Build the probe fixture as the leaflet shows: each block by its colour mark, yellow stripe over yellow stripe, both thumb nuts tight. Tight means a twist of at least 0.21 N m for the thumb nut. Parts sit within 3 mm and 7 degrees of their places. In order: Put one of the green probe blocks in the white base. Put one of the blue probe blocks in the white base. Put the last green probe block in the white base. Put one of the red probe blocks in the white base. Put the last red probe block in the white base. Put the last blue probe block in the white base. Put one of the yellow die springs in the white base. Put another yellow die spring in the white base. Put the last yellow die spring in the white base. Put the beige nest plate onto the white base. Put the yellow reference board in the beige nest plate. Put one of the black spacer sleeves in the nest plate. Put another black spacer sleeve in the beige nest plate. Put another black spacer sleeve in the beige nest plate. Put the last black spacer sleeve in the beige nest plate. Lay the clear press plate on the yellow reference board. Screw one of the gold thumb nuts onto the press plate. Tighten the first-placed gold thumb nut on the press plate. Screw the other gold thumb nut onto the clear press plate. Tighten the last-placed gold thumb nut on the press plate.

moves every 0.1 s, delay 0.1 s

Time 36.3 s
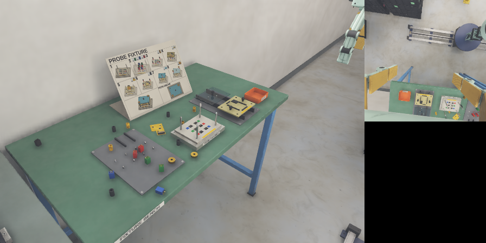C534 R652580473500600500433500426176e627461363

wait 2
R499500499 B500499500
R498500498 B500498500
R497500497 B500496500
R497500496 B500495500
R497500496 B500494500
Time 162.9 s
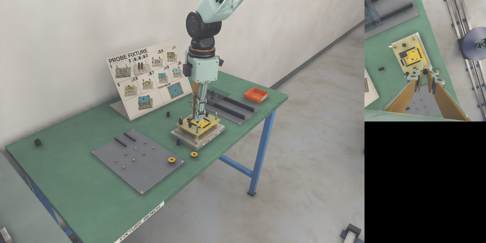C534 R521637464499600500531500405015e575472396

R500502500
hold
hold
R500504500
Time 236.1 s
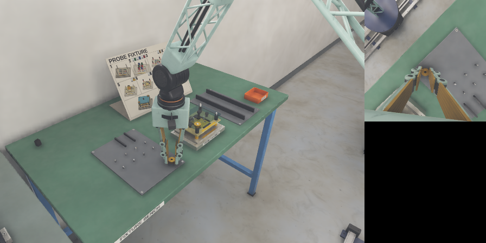C534 R496665435499600500400499507025e549485389

R503455507
R508456518499499499500
R512463528499496500500
R512478527499486499500
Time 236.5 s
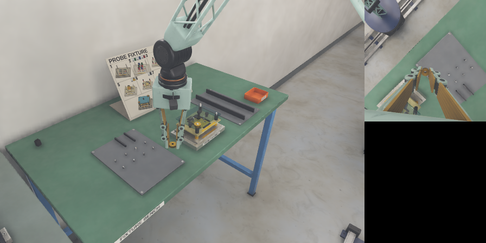C534 R498647439499600501400499506025e558475385

R509490520500474499500
R507497517501469499500
R507497518501468500500
R510497524501469500500
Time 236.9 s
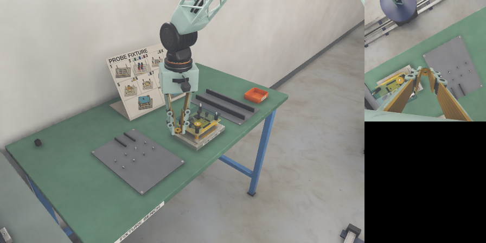C534 R502641447499600499402499479025e563474388

R514498530501469500500
R515498534501469500500
R516497534501469500500
R516497534501468500500
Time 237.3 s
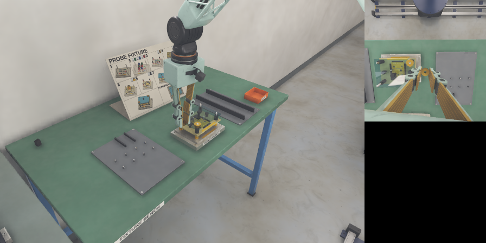C534 R507639461499600499427499432025e566476395

R516498535501468500500
R515497535502469500500
R515497534502469500500
R515497534502468499500
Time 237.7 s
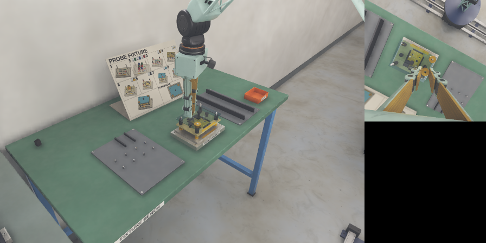C534 R514638476499600499467499405025e571480403

R515498534501469500500
R515497535501469500500
R515498533502469500500
R512498527502470500500
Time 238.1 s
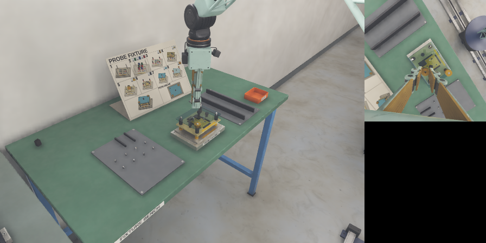C534 R520637491499600499515499401025e574485411

R510499521502474500500
R508502517501482500500
R506507515501491500500
R504510510501496500500
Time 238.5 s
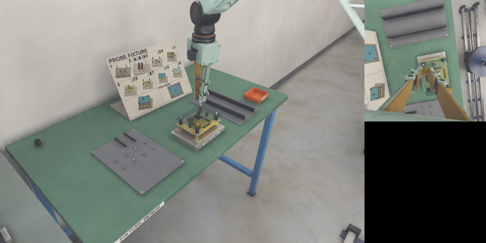C534 R525636501499600499551500414025e577488416

R502510504
hold
R500502500
R500500500
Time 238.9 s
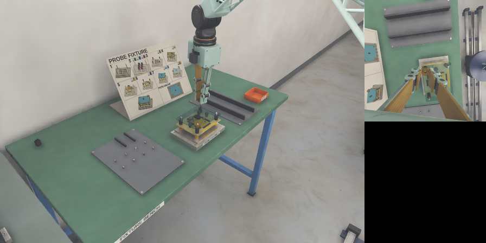C534 R526640504499600500554500416025e577491419

hold
hold
R500503500
R500506500
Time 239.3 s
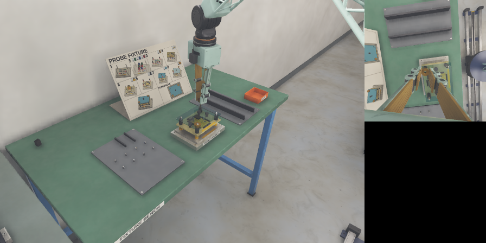C534 R526640504499600500554501416025e577491419

R500508500
R500507500
R500506500
R500505499500500499500
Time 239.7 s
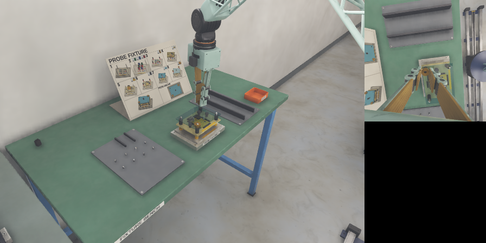C534 R526644504499600500554500416025e576492420

hold
R500501500
hold
hold
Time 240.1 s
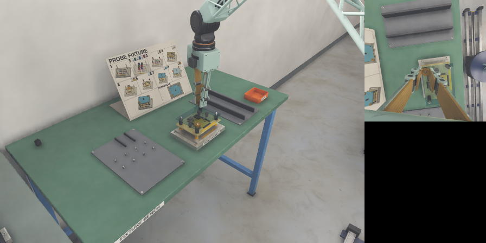C534 R526644504500600500554500416025e576493420

R500501500500517500500
R500501500500534500500
R500501500500539500500
R500501499500540500500
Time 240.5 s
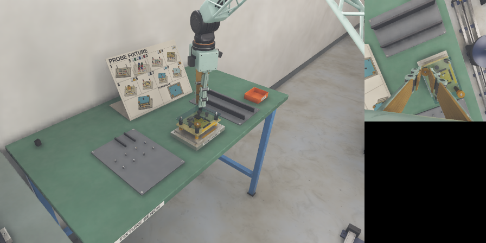C534 R526644504500600500524500403025e576493420

R500501499500540500500
R500501499500540500500
R500501499500540500500
R500501499500539500500
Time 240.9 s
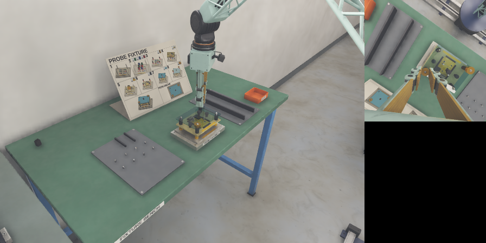C534 R526644504500600500464500407025e576493420

R500501499500540500500
R500501499500540500500
R500501499500540500500
R500501499500540500500
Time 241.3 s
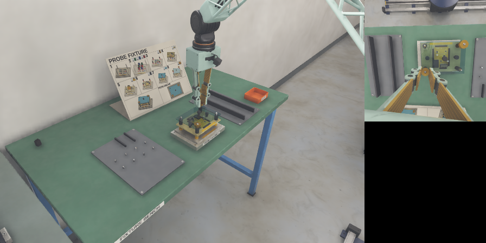C534 R526644504500600500417500444025e576493420

R500501499500540500500
R500501499500540500500
R500501499500540500500
R499501499500540500500
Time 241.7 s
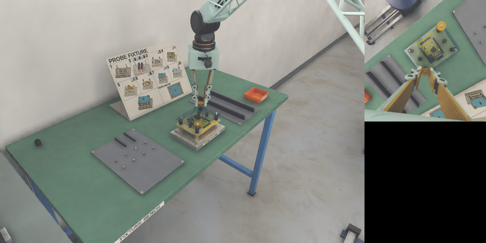C534 R526645504500600500400500501025e576493420

R499501499500539500500
R499501499500539500500
R499501499500540500500
R499501499500540500500
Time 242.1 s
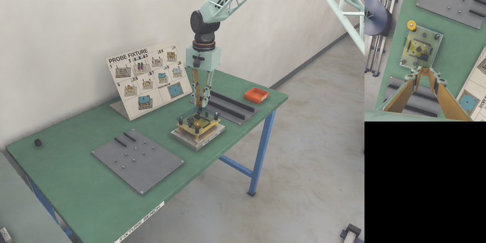C534 R526645504500600500418500558025e576493420

R499501499500540501500
R499501499500540501500
R499501499500539500500
R499501499500539500500
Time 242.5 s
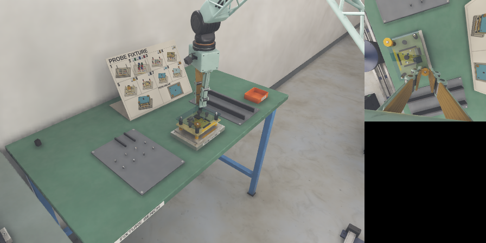C534 R526645504500600500466500594025e576493420

R499501499500540501500
R499501499500540501500
R499501499500540500500
R499501500500540500500
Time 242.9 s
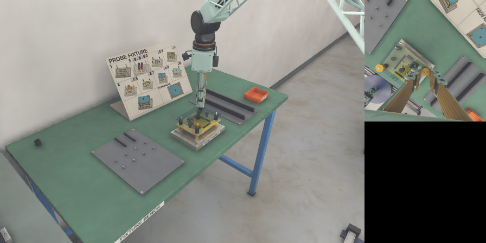C534 R526645504500600500518500598025e576493420

R499501500500538501500
R499501500500531501500
R499501500500521500500
R499501500500511500500
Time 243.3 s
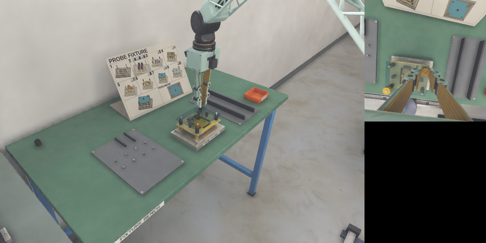C534 R526645504500600500567500574025e576493420

hold
hold
R499501500500500500514
R499501500500500500510
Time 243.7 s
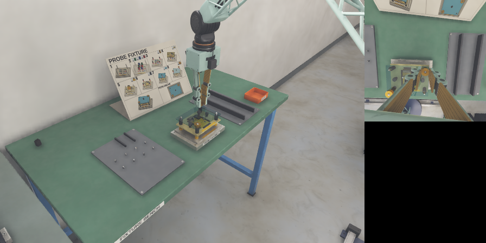C534 R526645504500600500574500567025e576493420

hold
hold
R500499500500497501500
R500500500500483501500
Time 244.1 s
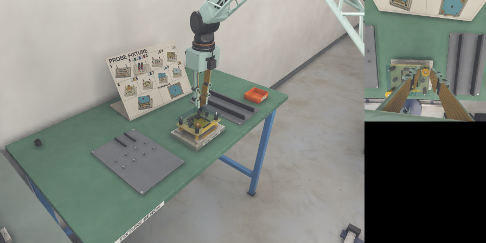C534 R526645504500600500574500567035e575493420

R500500500500467500500
R500500500500460500500
R500500500500459500500
R501500500500460500500
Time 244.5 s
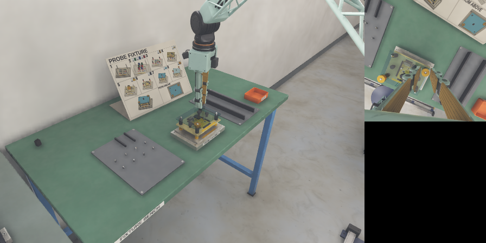C534 R526645503500600500534500594035e576493420

R500500500500460500500
R500500500500460500500
R500500500500460500500
R500500500500460500500
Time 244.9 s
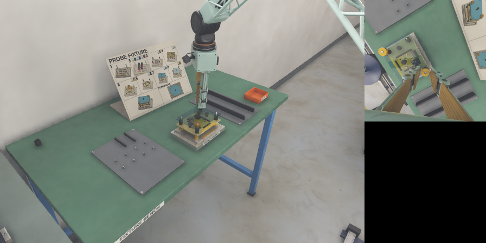C534 R526645504500600500473500596035e576493420

R500500500500460500500
R500500500500460500500
R500500500500460500500
R500500500500460500500
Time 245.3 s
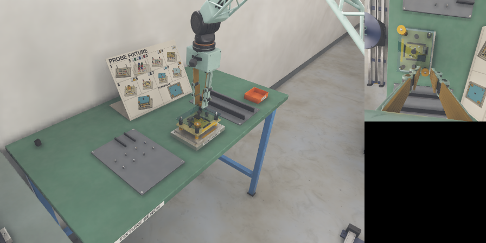C534 R526645504500600500422500563035e576493420

R500500500500460500500
R500500500500460500500
R500500500500460500500
R500500500500460500500
